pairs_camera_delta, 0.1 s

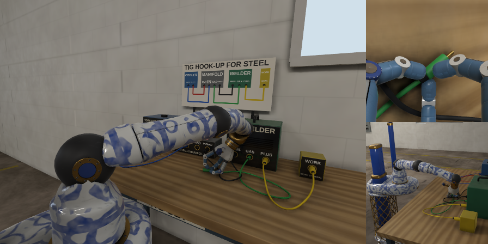R 123 228 846, -59 79 16, -34 -43 84, 11, tips 0 -10 133, 13 8 131, -12 10 133. Base. Camera 1216, 2 -99 -15

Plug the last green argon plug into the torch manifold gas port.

position x=-4 y=-1 z=+0 rotation rx=-0.2 ry=+0.1 rz=+0.1 grip=-11 thumb thumb_x=+0 thumb_y=+3 thumb_z=-3 index index_x=-3 index_y=-2 index_z=-1 middle middle_x=+5 middle_y=-5 middle_z=-3
